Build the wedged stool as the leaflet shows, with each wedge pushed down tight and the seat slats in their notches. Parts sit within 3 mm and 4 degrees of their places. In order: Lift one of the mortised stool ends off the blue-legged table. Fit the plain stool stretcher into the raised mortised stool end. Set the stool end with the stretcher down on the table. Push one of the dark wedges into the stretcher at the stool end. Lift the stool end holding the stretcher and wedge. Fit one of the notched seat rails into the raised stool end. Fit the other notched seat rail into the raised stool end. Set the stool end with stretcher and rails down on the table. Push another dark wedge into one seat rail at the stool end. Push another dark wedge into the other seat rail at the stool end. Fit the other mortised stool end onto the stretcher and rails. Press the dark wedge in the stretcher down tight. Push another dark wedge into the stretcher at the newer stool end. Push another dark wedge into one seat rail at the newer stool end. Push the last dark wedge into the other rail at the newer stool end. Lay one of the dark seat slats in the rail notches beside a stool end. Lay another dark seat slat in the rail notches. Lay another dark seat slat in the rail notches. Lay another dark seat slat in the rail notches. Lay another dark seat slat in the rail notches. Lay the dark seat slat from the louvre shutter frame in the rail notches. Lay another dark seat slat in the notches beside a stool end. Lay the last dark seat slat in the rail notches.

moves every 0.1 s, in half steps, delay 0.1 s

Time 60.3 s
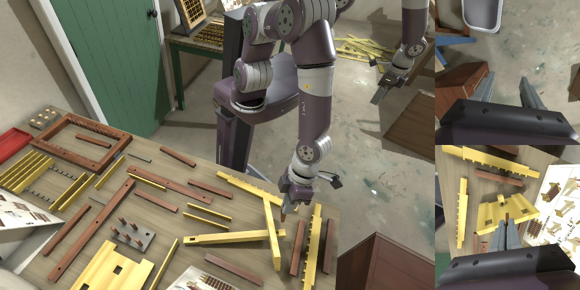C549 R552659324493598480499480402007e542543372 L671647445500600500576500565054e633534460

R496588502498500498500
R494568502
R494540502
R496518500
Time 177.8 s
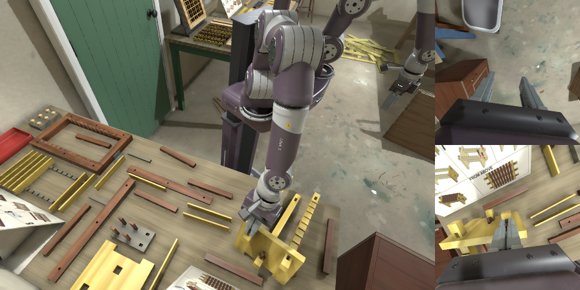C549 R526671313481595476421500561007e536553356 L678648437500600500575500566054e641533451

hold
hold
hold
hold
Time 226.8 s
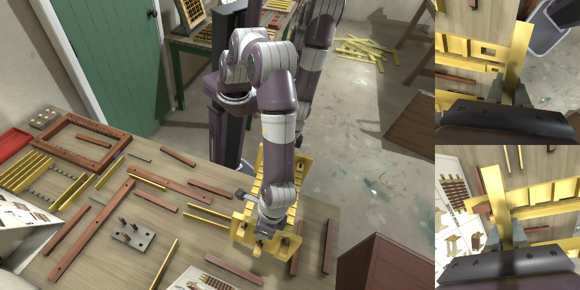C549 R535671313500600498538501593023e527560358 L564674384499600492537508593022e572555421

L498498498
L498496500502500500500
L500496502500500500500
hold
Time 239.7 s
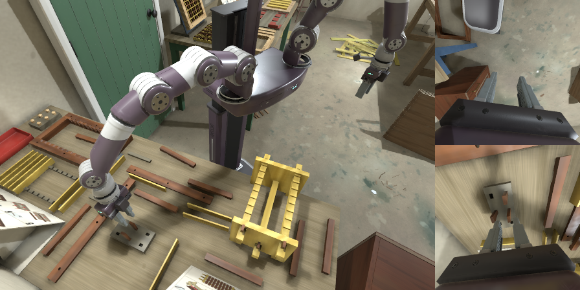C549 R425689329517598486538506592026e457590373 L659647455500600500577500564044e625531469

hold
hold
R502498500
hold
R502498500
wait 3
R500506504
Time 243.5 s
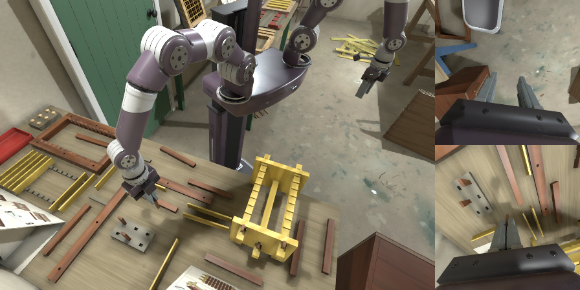C549 R451671340513599499563493577007e471562374 L659647455500600500577500564044e625531469

R621476553521538510500
R620476551517538515500
R622474550513538517500
R620472551509536517500e589452509 Le498500500
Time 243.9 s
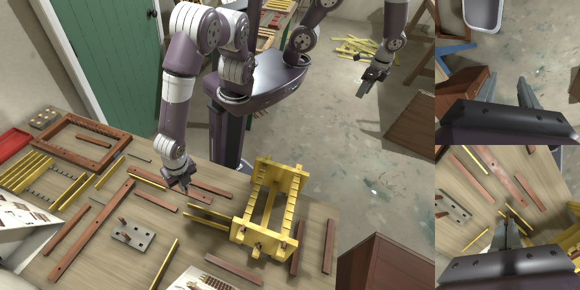C549 R476667350504600509582492556007e488550375 L659647455500600500577500564044e625531469

R618472551505538518500
R618472551501538518500
R620472551497536518500
R620472551493536519500 Le506496498
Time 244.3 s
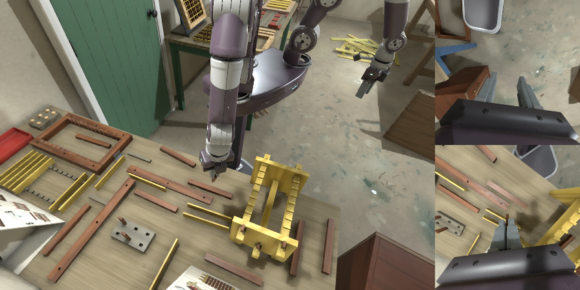C549 R501661359492599512595504532007e507541378 L659647455500600500577500564044e624531469

R620474549491536517500
R620476547487536515500
R620476547485536513500
R622476546481534510500
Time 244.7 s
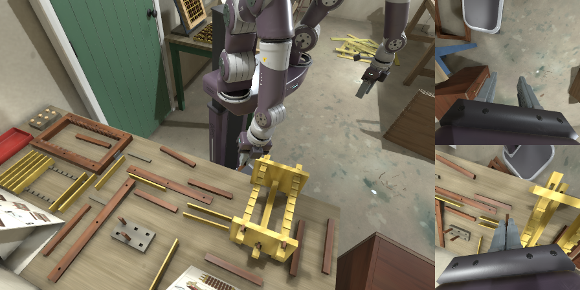C549 R527655368480598506598520506007e527536389 L659647455500600500577500564044e625531469

R620476549479534508500
R618474547478534504500
R614476543478532500500
R599492538480528498500
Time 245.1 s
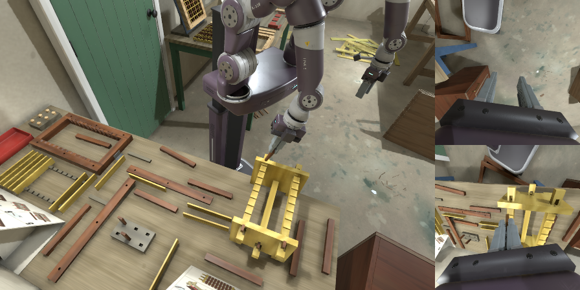C549 R552650377474596495595525479007e540535401 L659647455500600500577500564044e625531469

R581512532484522497500
R552538520490514497500
R527558510494508496500
R508572503
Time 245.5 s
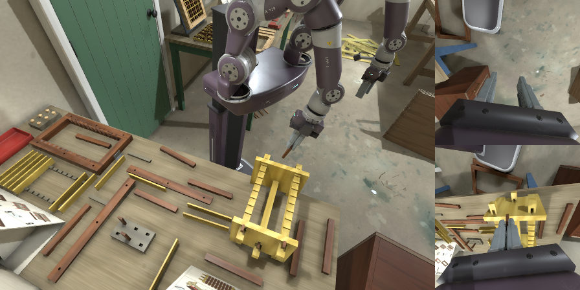C549 R567655382473596489591522464007e550539406 L659647455500600500577500564044e625531469

R502576500
R498566498
R498554498
R496544494
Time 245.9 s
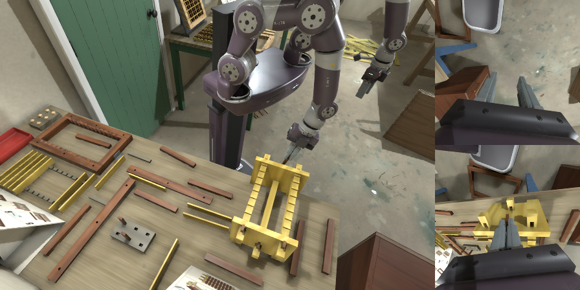C549 R568669382473596488591521463007e559549402 L659647455500600500577500564044e625531469

R491538491
R493530491
R493524493
R496512494
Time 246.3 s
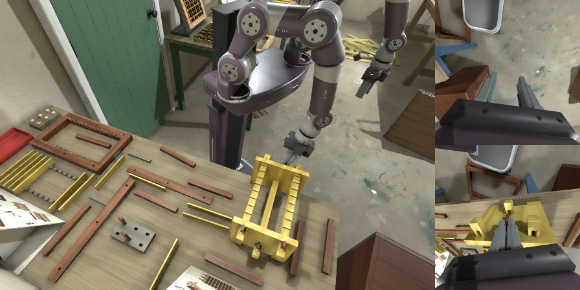C549 R567677380474596488591520463007e562556399 L659647455500600500577500564044e625531469

R496504498
R498500500
hold
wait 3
R496500500
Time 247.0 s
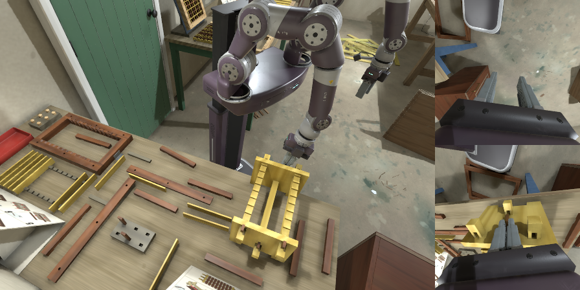C549 R567678380474596488591520463007e563557398 L659647455500600500577500564044e625531469

R494500498
hold
R496498500
hold
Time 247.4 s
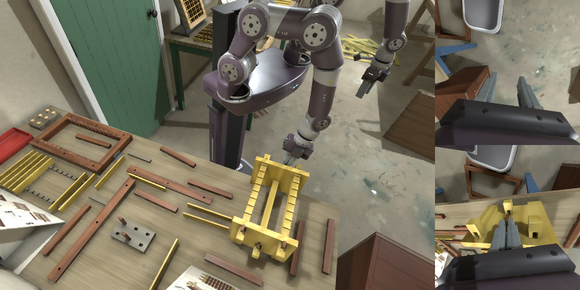C549 R566678380474596488591520463007e562557397 L659647455500600500577500564044e625531469

hold
R498502500
R498506500
R498508498
R498508498500498502500
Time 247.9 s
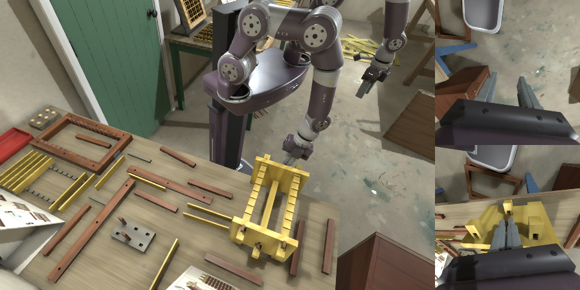C549 R566679380474596488591520463007e563558397 L659647455500600500577500564044e625531469

R500508500
R502506500
R502502500
R502500498
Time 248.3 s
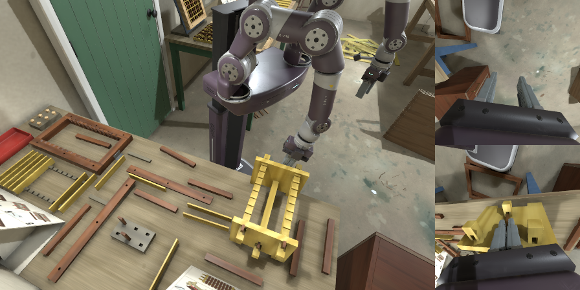C549 R567681379473595488591521464007e564560397 L659647455500600500577500564044e625531469

R500502498500500498500
R496502500498500494500
R494504502495500490500
R492504503497500490500
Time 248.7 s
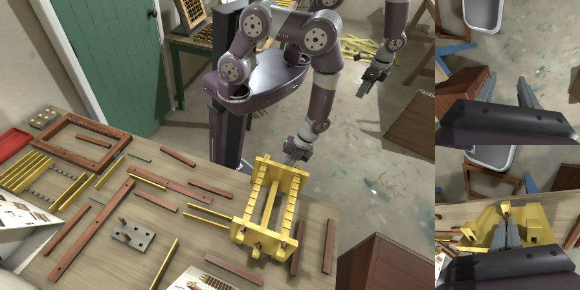C549 R567681379475596487591518464007e563560397 L659647455500600500577501564044e625531469

R492506503499500490500
R492508503499502490500
R492510503497500492500
R500500500500500500500
